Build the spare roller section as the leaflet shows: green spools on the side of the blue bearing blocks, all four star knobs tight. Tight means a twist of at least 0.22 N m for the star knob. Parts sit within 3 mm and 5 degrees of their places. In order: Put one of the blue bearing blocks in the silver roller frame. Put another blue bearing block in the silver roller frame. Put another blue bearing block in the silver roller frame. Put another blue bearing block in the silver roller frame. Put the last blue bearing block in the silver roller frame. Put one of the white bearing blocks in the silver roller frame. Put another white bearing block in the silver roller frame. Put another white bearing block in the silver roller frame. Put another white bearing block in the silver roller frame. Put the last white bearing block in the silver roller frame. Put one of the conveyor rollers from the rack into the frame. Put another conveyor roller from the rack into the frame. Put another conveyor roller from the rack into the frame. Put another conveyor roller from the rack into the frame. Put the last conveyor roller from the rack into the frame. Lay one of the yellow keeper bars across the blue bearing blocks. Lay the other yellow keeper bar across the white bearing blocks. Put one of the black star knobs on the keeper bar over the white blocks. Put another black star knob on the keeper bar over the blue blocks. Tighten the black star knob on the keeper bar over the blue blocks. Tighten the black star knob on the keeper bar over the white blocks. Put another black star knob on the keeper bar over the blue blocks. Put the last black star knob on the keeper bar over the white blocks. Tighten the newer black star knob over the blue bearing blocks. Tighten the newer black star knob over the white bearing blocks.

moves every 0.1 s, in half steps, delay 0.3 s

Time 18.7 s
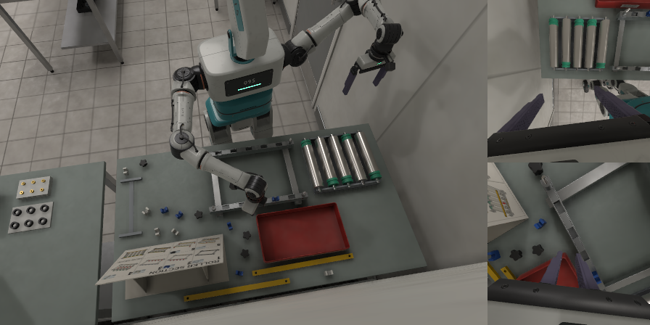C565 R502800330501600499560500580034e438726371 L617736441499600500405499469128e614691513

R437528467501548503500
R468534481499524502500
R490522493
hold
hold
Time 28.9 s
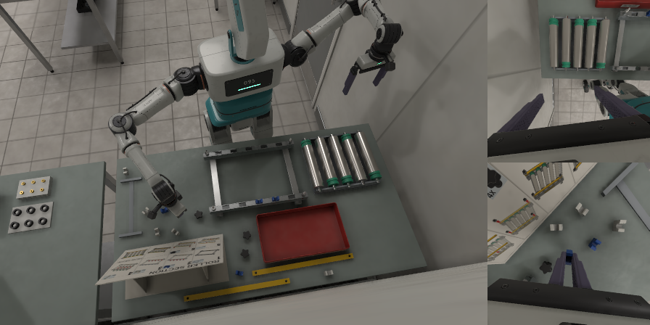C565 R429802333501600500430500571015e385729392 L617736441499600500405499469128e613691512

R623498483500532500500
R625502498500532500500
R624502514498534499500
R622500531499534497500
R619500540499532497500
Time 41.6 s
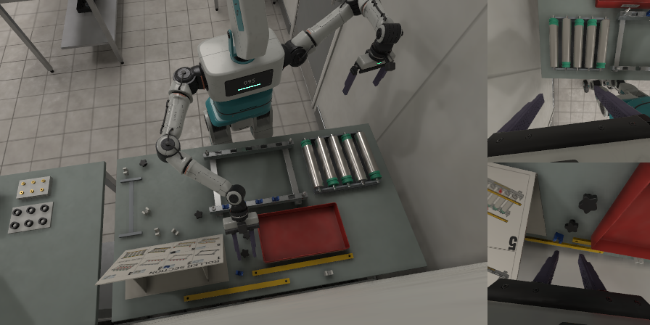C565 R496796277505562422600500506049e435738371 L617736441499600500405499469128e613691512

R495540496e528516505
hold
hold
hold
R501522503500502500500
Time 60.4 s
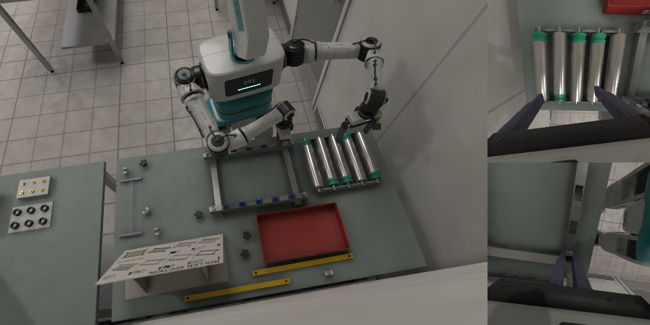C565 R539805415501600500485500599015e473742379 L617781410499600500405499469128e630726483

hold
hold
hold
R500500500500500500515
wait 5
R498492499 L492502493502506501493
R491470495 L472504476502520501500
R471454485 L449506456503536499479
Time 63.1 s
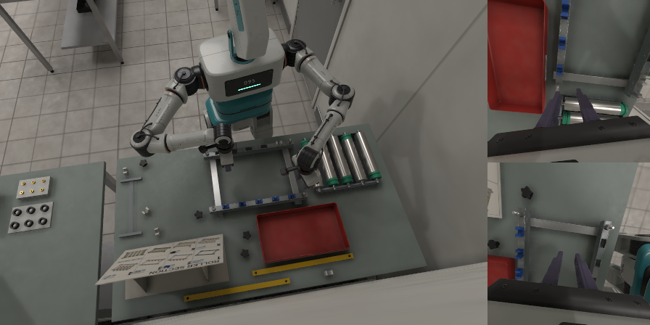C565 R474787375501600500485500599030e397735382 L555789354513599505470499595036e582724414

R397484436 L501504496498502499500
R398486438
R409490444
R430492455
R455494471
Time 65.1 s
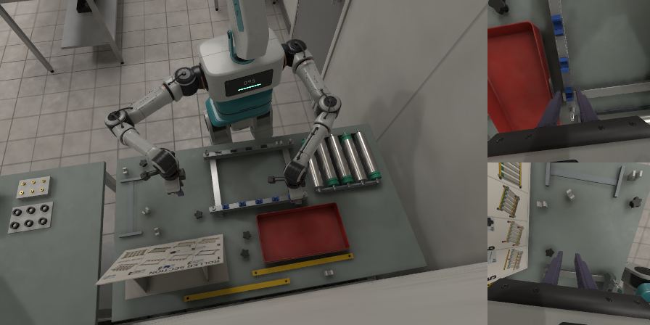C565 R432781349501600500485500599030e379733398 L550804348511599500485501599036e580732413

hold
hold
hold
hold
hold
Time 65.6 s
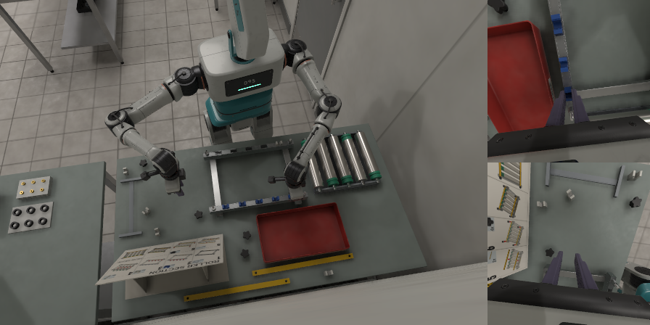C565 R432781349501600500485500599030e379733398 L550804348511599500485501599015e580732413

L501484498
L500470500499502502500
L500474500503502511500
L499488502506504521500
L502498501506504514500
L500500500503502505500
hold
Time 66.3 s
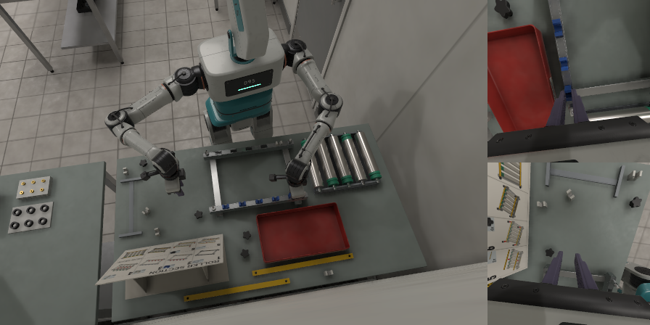C565 R432781349501600500485500599030e379733398 L550799348506600502486499599015e582731414

hold
L500502500500498500500
L500504500500496494500
L500506500500492487500
L500506500499494489500
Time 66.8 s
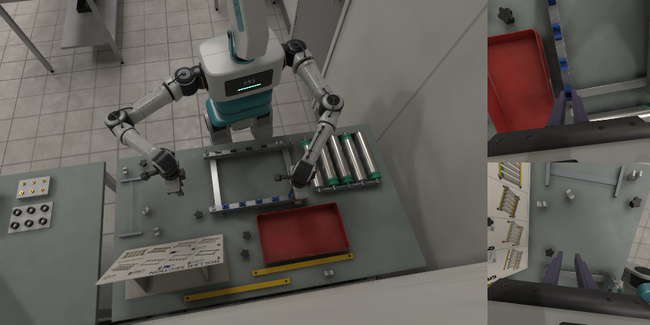C565 R432781349501600500485500599030e379733398 L550799349501600504488497599015e582731414

L501508498
L501512498
L500512500
L498514499
L498512499
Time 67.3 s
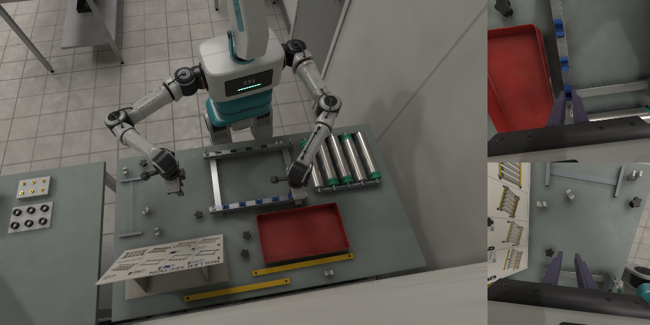C565 R432781349501600500485500599030e379733398 L550801348507600504484498599015e579731413

L498508499
hold
L498502499
hold
L498502499500500500515
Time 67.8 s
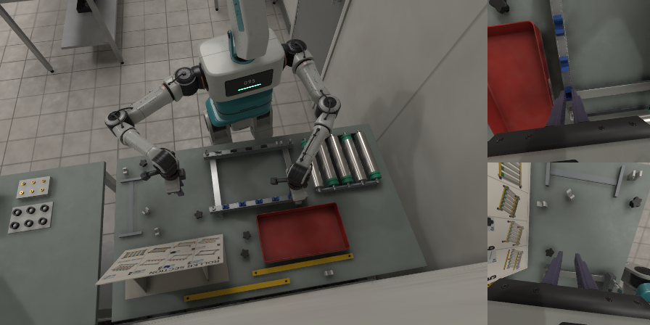C565 R432781349501600500485500599030e379733398 L550804348508600504484498599015e579733413

hold
hold
hold
hold
R492506491500510500500 L504482501
R481514475500528500505 L506458502e509474505
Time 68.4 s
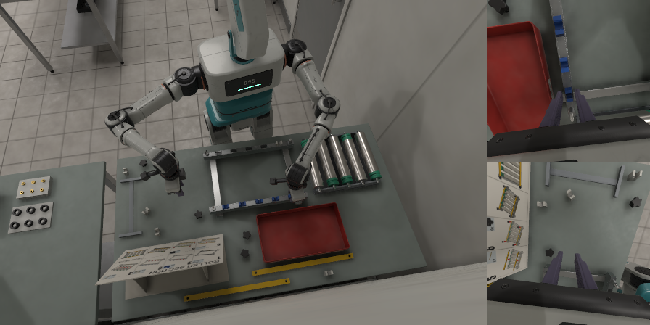C565 R432781349501600500485500599030e379733398 L550804348508600504484498599030e579733413

R463524457500548500500 L517430512e522456509
R449532442500566500503 L533412527499500502500
R442536433500578500500 L555414545
R441536429497582501500 L570432562
R439538428497584501500e516504482 L581460574501500503500
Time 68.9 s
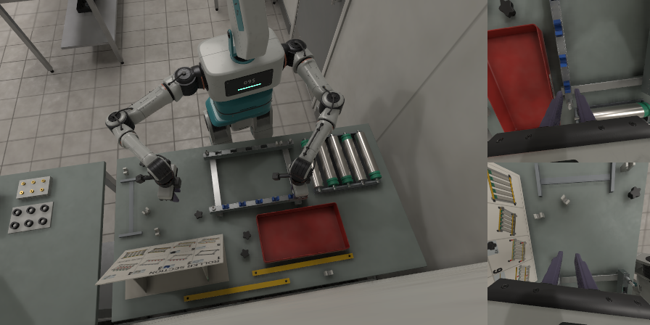C565 R426785342501600500512500599033e379733398 L553793350508600503484498599030e581727414

R437540427497584501503e522500476 L588482579501500504500
R439538428497582501500e531506468 L592496580501500504500
R444538432497580501500 L592502582
R458542449497560501500 L591502584501500503500e571504594
R475546473497530501500 L590502585501500503500
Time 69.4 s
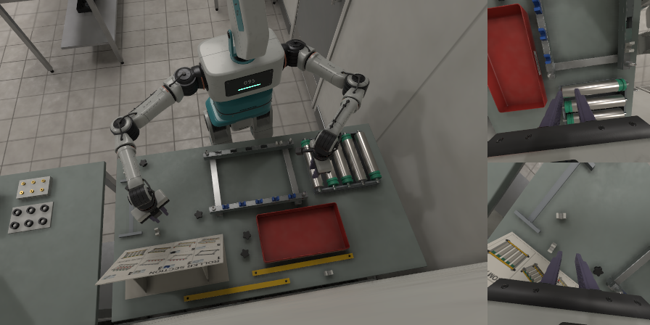C565 R410796322501600501578499562033e384735393 L573780368505600501484500599030e605721430

R491534489497510501500 L590500585503500505500
R497514495 L593500584
L593502582501500503500
L588502579
L573502567501500503500e516508583
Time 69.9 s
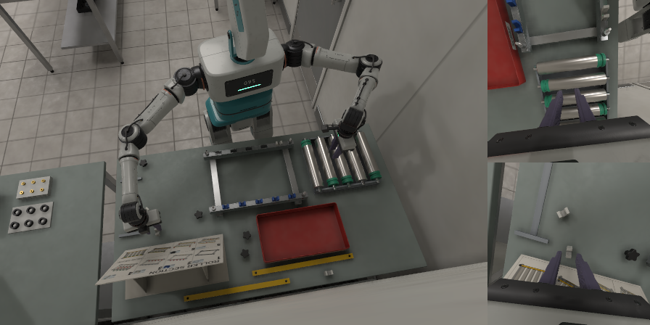C565 R402806313501600500595499530036e391739387 L600780394502600501484499599030e626724462

L554502553e508502561
L534500532
hold
L502500501
L500500500
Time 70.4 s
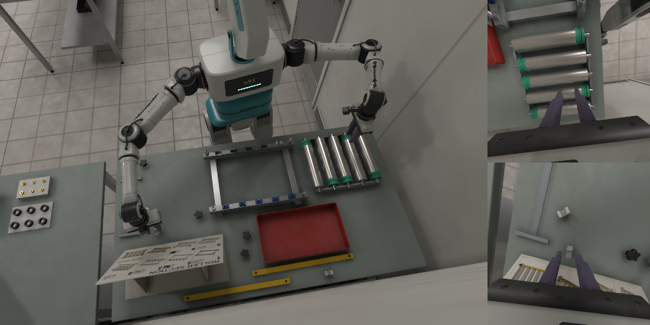C565 R402806313500600500595500530036e391739387 L618781410500600501484499599030e630727482

hold
R500512500
R499532502500498500500
R501546503
R502546501
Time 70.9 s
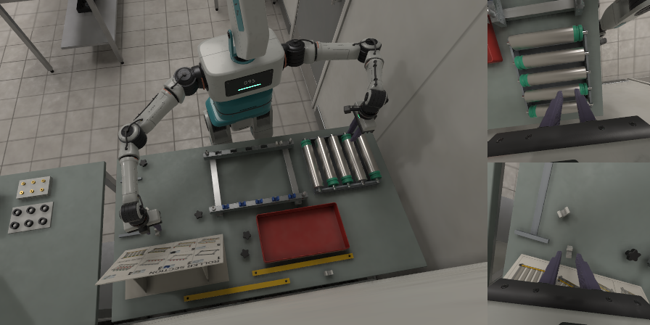C565 R402807313500600499595500530036e391739387 L618781410500600501484499599030e630727482

R500532500
R500514500
hold
R500500500500500500464
hold
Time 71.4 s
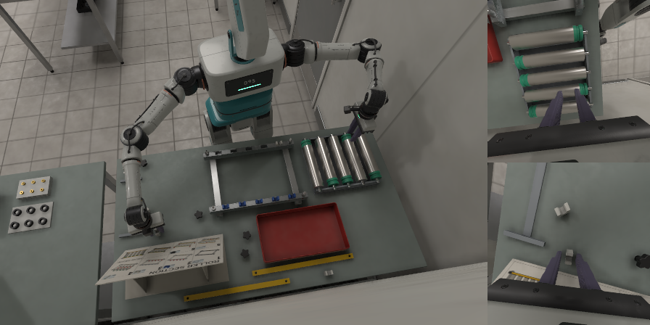C565 R402816313500600500595500531036e391742387 L618781410500600501484499599030e630727482

hold
hold
hold
hold
R508474507500498500500
R523450520500494500500
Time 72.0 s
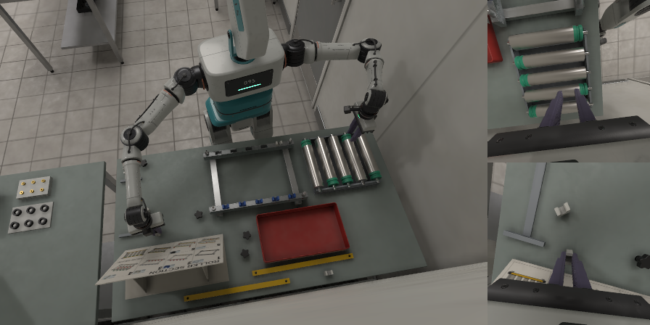C565 R402816313500600500595500531015e391742387 L618781410500600501484499599030e630727482

R551452544500484500500
R579470567500472500500
R597482579502466501500
R602488583503466499500
R602490583503466497500
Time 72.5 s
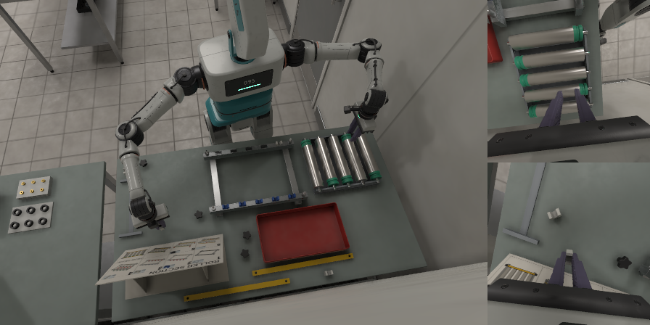C565 R413807322500600498591501542015e385739393 L618781410500600501484499599030e630727482

R600490582503466499500
R599490584503466499500e509498490
R601490585503466499500e516500484
R601488585503466499500e524504476
R601488585503466499500e536506467
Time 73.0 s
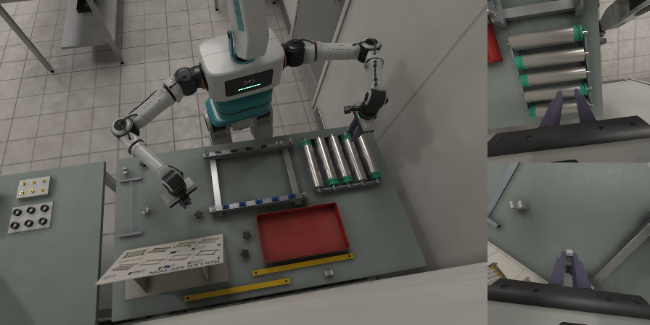C565 R440804345500600499573501569015e383739395 L618780410500600501484499599030e630726482

R602486583503466499500e549506459
R602488581503466499500e559506454
R601488578503466499500e570506451
R601488578502466501500e586504448
R600490580502466501500
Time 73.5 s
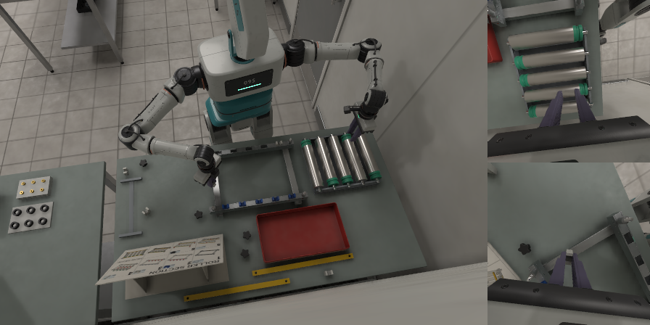C565 R467801368500600499547501588015e394740385 L618781410500600501484499599030e630726482

R600492582501468498500
R600490582501468498500
R598488580501466498500
R598486580503466499500e627484484
R595488578503468499500e620464492
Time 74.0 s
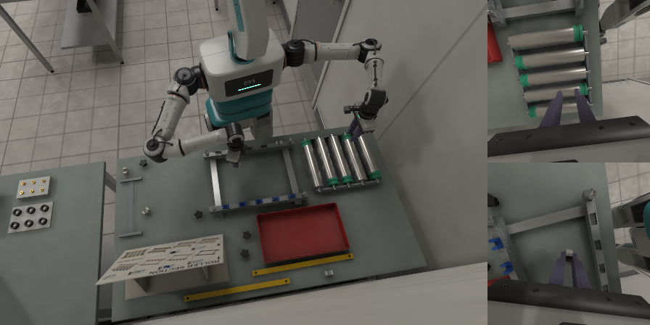C565 R491798388500600500520500598015e415742375 L618780410500600501484499599030e630727482

R586492572501470498500
R574498559501472498500
R549516537501482498500
R524534516
R509526505
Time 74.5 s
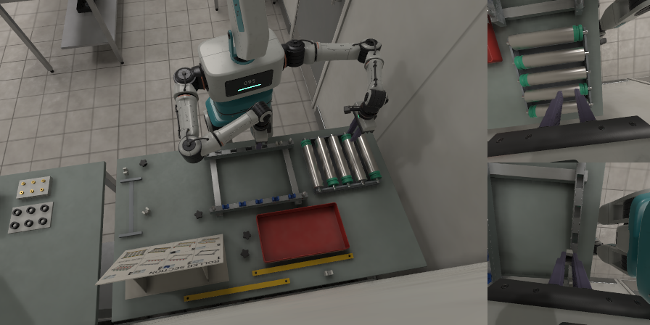C565 R516795409500600500490500599015e449737371 L618781410500600501484499599030e630727482

hold
R500500500
hold
hold
R500504500
R500508500
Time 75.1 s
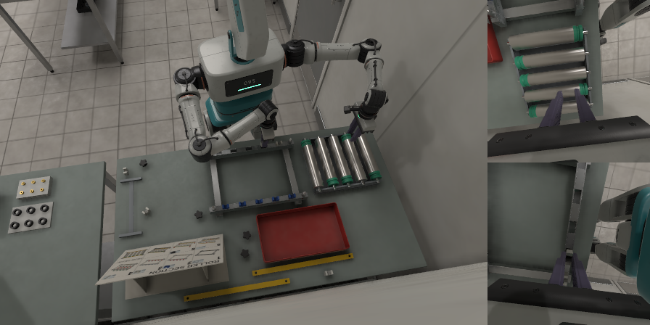C565 R521800413500600500485500599015e457739373 L618780410500600501484499599030e630727482

R501510498
R501512498
R501512498
R500510500
R502512501
R502512501
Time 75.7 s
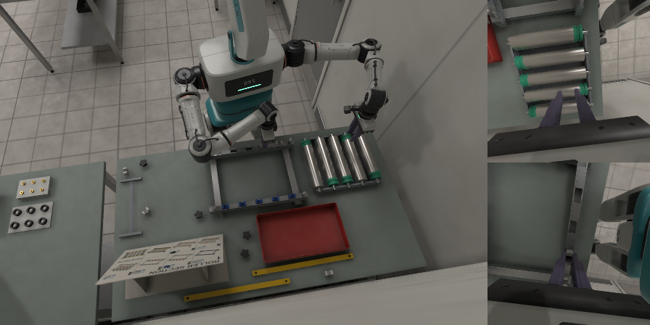C565 R521802412500600500485500599015e457740373 L618781410500600501484499599030e630727482

hold
hold
hold
R502502501500500500515
hold
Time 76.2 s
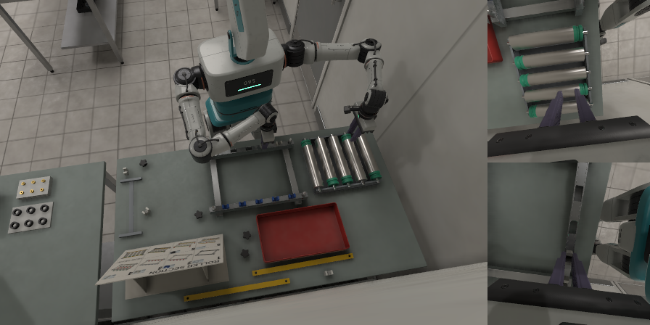C565 R521805412500600500485500599015e457742373 L618780410500600501484499599030e630727482

hold
hold
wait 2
R496490499
R491468495
R476454484
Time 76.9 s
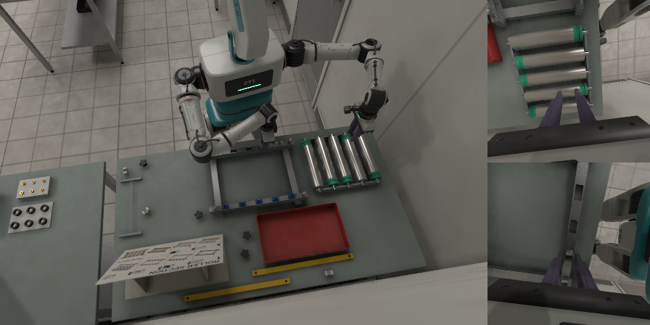C565 R522805413500600500485500599030e458742373 L618781410500600501484499599030e630727482

R444458463
R418470447
R409478435
R409482431
R404484432
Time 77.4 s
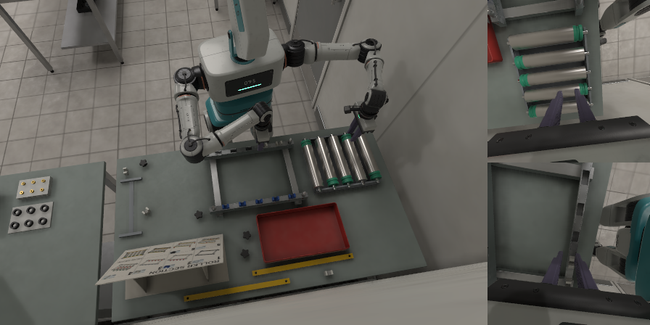C565 R513796407500600500485500599030e450737372 L618781410500600501484499599030e630727482

R402484433
R402484433
R402484431
R404482432
R404482434
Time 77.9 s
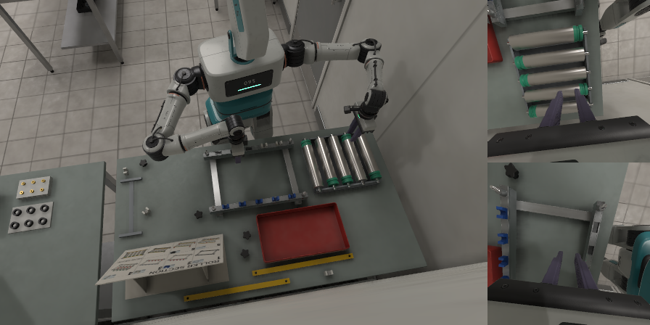C565 R487791388501600500485500599030e417735374 L618781410500600501484499599030e630727482

R406482434e427486550
R406482434
R406484434
R405486436
R407482435
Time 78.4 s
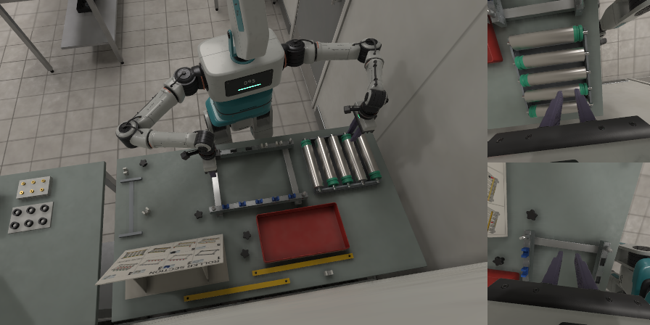C565 R461786370501600501485500599030e391733387 L618780410500600501484499599030e630727482

R414484439
R434490452
R458494468
R482496484
hold
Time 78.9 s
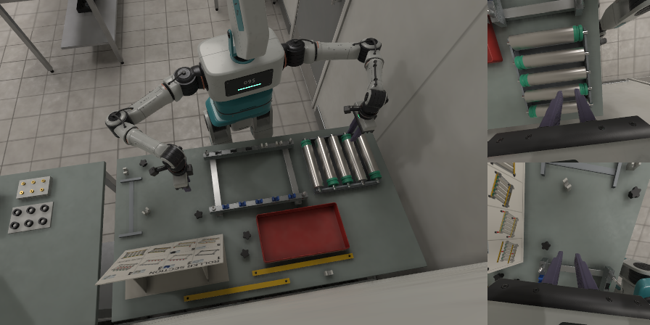C565 R435782351501600501485499599030e379732398 L618781410500600501484499599030e630726482

R500500500
hold
B500500498
B500500491
B500500479
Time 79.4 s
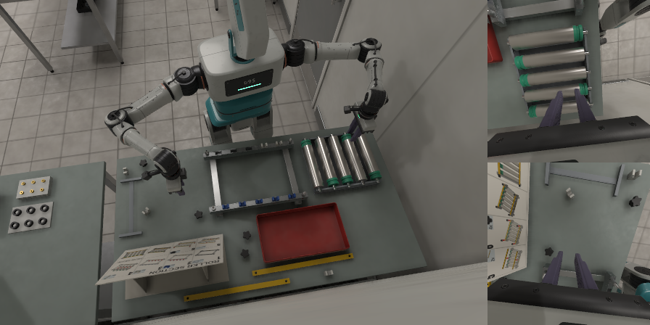C565 R433782349500600500485500599030e379732398 L618781410500600501484499599030e630726482

L499500498 B500500466
R498500501501500498500 B500500454
B500500444
L498500500 B500500436
B500500430
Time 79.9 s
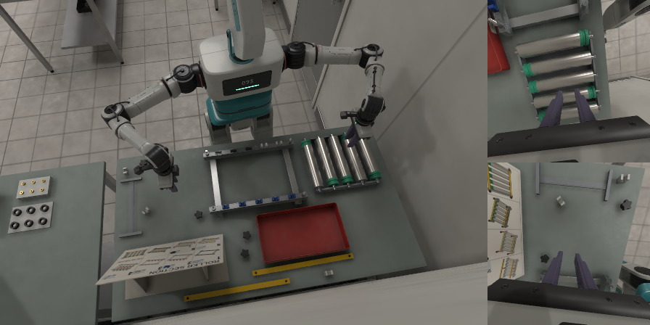C565 R423782354500600500492500600030e374732405 L612781400500600501492499600030e630726474

B500500426
B500500425
R498500502 B500500425
B500500428
R500500500 B500500433
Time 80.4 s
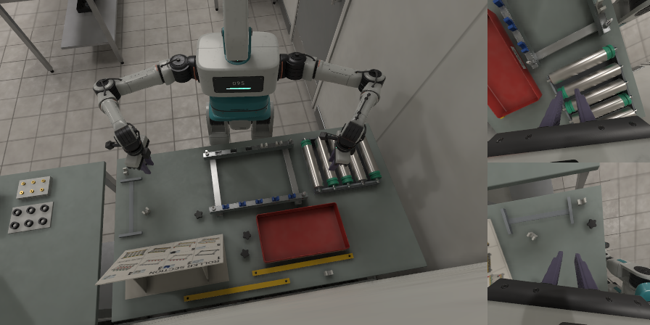C565 R390782379501600500521500598030e357732445 L585781369501600501520499598030e622726432

B500500440
B500500448
B500500459
R502500499 L502500499 B500500471
R501500497 B500500483
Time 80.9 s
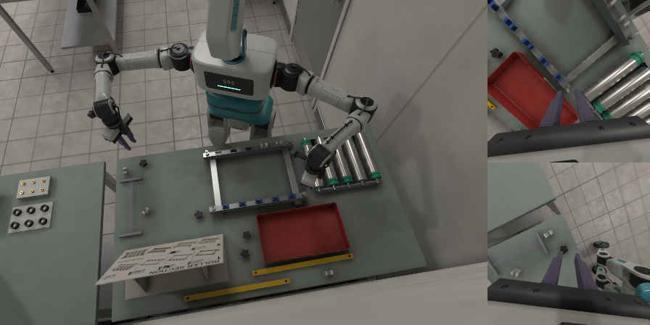C565 R369782407501600500544500590030e353732479 L555781350501600501543499590030e607726402

R503500497 L504500501
R501500497 L503500501
hold
hold
hold
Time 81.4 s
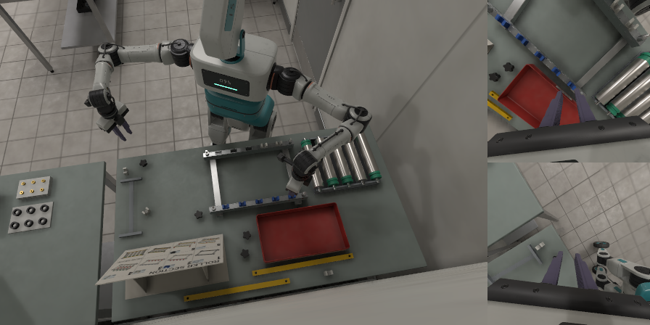C565 R365782414501600500549500587030e353732486 L548781346501600501549499587030e602726395

L509506478502482506505
L516512451504460511500
L526520426506440517500
L534524410503424520507
L539526400500416523500
L541528393496414523504
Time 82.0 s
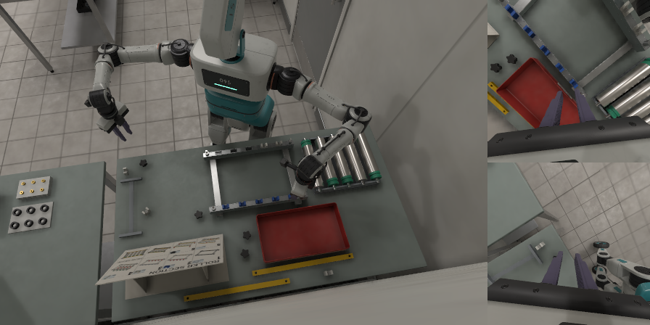C565 R365782414501600500549500587030e353732486 L550782340495600503530499595030e601727394

L540528386491414522500
L542528386487414522500e491508493
L547528386484412519500e494506496
L549526387480412516506
L551526385477414513500
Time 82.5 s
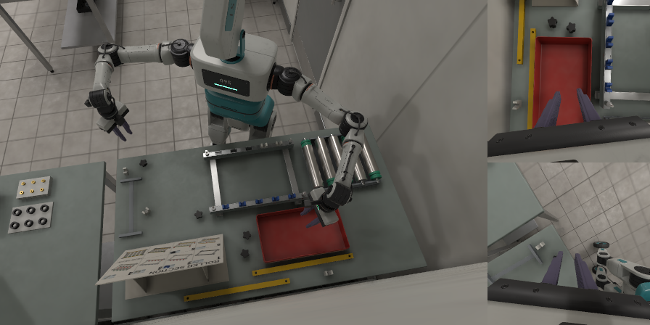C565 R365782414501600500549500587030e353732486 L561790312475596489453498589041e598730391

L552524382474414510500
L552526388475414507500
L550528400475420503500
L533532430481446501500
L516536464489474500505
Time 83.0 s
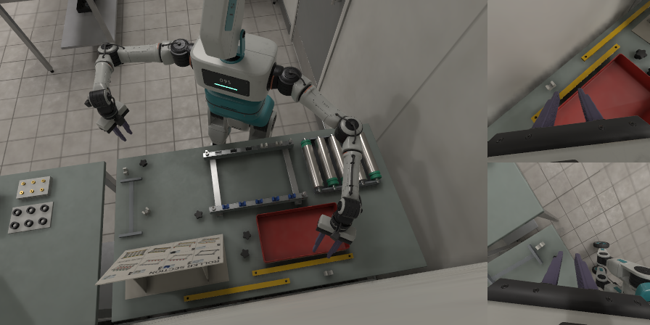C565 R365782414501600500549500587030e353732486 L574797284483589457406499534047e594733387

L508522486
L500508496
Le500492500
hold
hold
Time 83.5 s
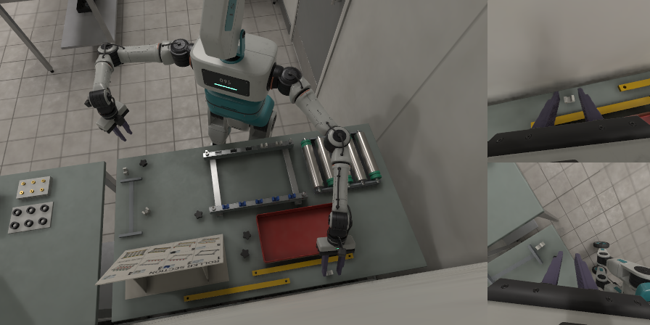C565 R365782414501600500549500587030e353732486 L581805269503582443400499493047e585738381

hold
L503520501500492500500
L503540503499488498500
L501548502499492498503
L498540501
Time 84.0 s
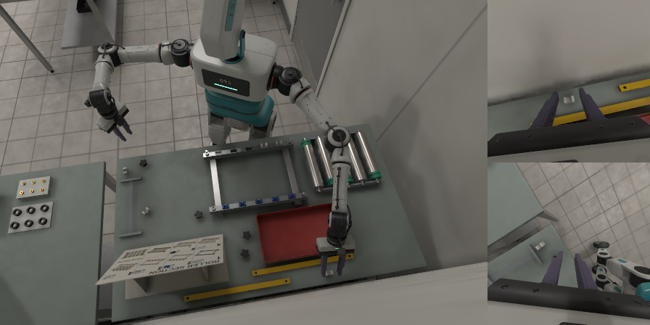C565 R365782414501600500549500587030e353732486 L581805269504582443400499492052e584738380

L500524500
L502508499500500500494
hold
L498500501500500500460
L498500501500500500460
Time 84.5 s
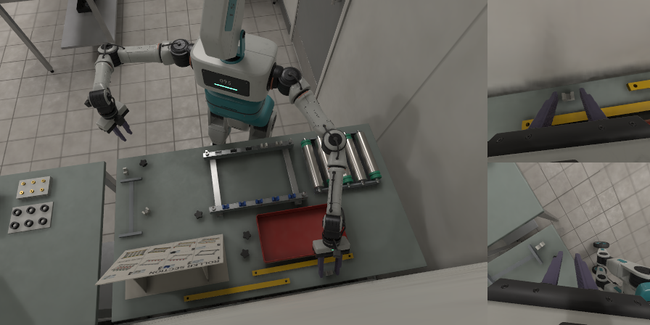C565 R365782414501600500549500587030e353732486 L582815269507582443401500487055e582741380

L500498500500500500464
hold
hold
hold
L500472504
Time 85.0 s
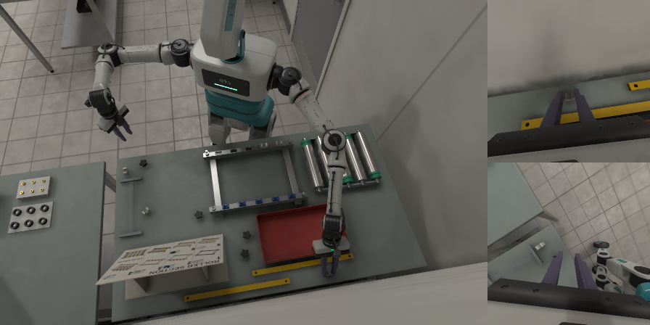C565 R365782414501600500549500587030e353732486 L581815269507582443401500487029e582741380

L493442511500504500500
L475420529501520502500
L453414552502538499500
L433432579502556499500
L416460596501568502500e571484563
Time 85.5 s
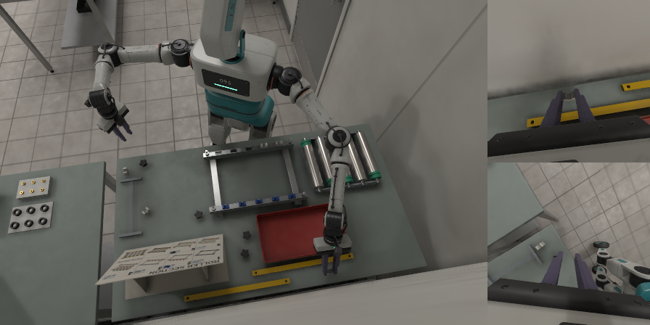C565 R365782414501600500549500587030e353732486 L579804272503582442400500494029e589736383

L414482605501572502500e559490559
L414490607503574501500
L416496611503574501500
L415500613503574501500
L413502616503574501500
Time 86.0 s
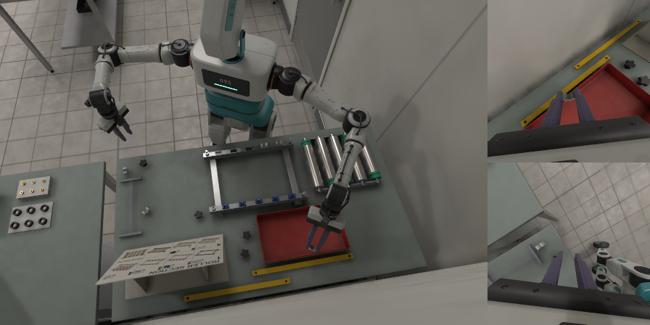C565 R365782414501600500549500587030e353732486 L559793297471582450414501551029e606732399

L412500617503574501500
L412500619503574501500
L412500619501574502500
L417502619501574502500
L423500619503574501500e484498474
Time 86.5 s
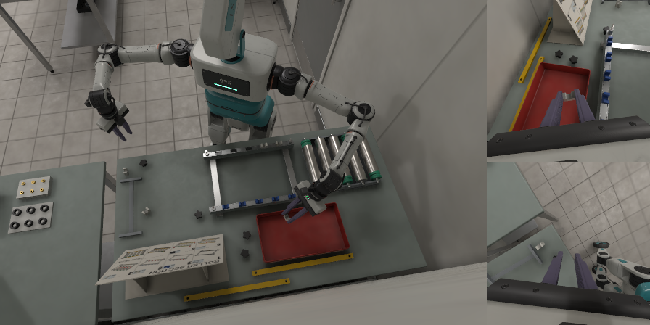C565 R365782414501600500549500587030e353732486 L536793328447582480465500594029e610733405

L427500617503574501500e479496467
L426500616503572501500
L427500613502572499500
L429498612500572500500
L431500612501572502500
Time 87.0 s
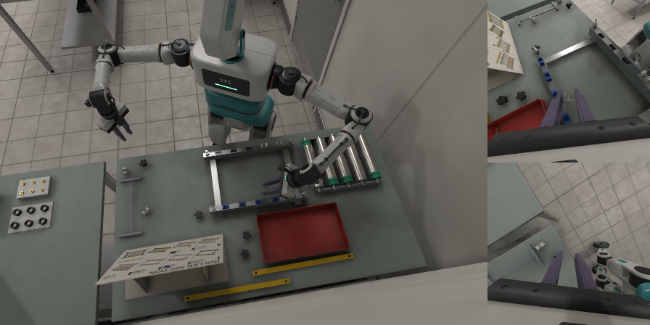C565 R365782414501600500549500587030e353732486 L515793359446582518532500595029e605733398

L433500611503572501500e424502435
L435502610502570499500
L435502606500570500500
L442508597501566502500
L453512580501556502500
